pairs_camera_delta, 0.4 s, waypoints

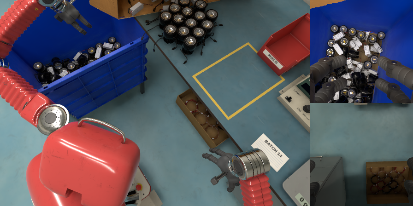R 248 252 773, -4 37 93, -56 -78 28, 126, tips 18 -74 147, 18 74 147, -18 74 147, -18 -74 147. L -327 -355 924, 24 11 97, 68 70 -24, 43, tips 18 29 146, 18 -29 147, -18 -29 147, -18 29 146. Camera 1285, 4 -36 -93

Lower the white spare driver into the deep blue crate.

done
